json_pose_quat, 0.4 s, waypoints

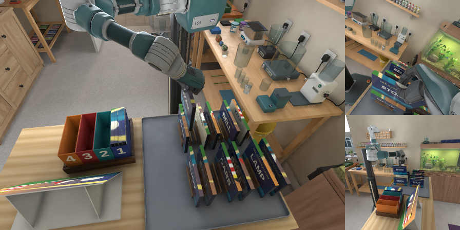R 404 -209 313, -23 6 -97, 24 97 0, 9, tips 15 35 124, 23 59 125, 6 59 125, -10 42 56, -22 41 51. Base. Camera 844 -474 757, -60 27 -76, 40 92 1
{"arm": {"position": [0.404, -0.209, 0.313], "rotation": [0.121, -0.122, -0.985, -0.014], "gripper": 0.009, "thumb": [0.015, 0.035, 0.124], "index": [0.023, 0.059, 0.125], "middle": [0.006, 0.059, 0.125], "ring": [-0.010, 0.042, 0.056], "little": [-0.022, 0.041, 0.051]}, "base": [0.000, 0.000, 0.000]}

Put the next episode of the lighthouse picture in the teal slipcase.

{"arm": {"position": [0.362, -0.363, 0.313], "rotation": [0.118, -0.115, -0.986, -0.005], "gripper": 0.000, "thumb": [0.017, 0.051, 0.119], "index": [0.022, 0.051, 0.122], "middle": [0.005, 0.050, 0.120]}}
